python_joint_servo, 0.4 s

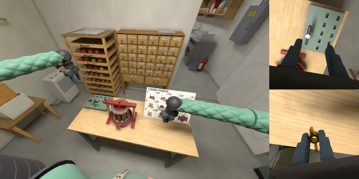R joints 65 52 -90 130 -115 85 58, 533 -161 163, 0 0 -100, 37 -93 0, 18. L joints 94 81 -97 105 90 -87 -67, 667 604 351, 0 0 -100, 100 -1 0, 45. Torso joints 838. Camera 144 17 804, 73 13 -67, 17 -99 0
right.servo_j([1.135, 0.902, -1.574, 2.269, -2.006, 1.483, 1.007])
right.gripper.move(0.018)
left.servo_j([1.640, 1.420, -1.689, 1.841, 1.567, -1.513, -1.162])
left.gripper.move(0.045)
torso.move(0.838)

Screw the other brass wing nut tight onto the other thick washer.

right.servo_j([1.215, 0.719, -1.542, 2.233, -1.918, 1.564, 0.997])
right.gripper.move(0.001)
left.servo_j([1.641, 1.422, -1.688, 1.844, 1.567, -1.515, -1.160])
